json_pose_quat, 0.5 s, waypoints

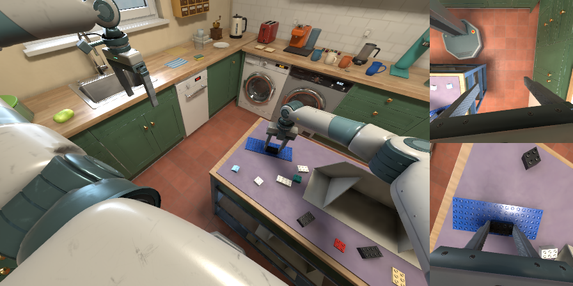R 688 11 898, -1 0 -100, 19 -98 0, 62. L 400 543 1204, 0 0 -100, 0 100 0, 128. Base. Camera 121 42 1530, 54 32 -78, 51 -86 0
{"right": {"position": [0.688, 0.011, 0.898], "rotation": [0.001, 0.995, 0.096, -0.004], "gripper": 0.062}, "left": {"position": [0.400, 0.543, 1.204], "rotation": [0.001, 0.001, -1.000, 0.001], "gripper": 0.128}, "base": [0.000, 0.000, 0.000]}

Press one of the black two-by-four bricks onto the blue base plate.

{"right": {"position": [0.688, 0.011, 0.896], "rotation": [0.000, 0.995, 0.096, -0.003], "gripper": 0.052}}
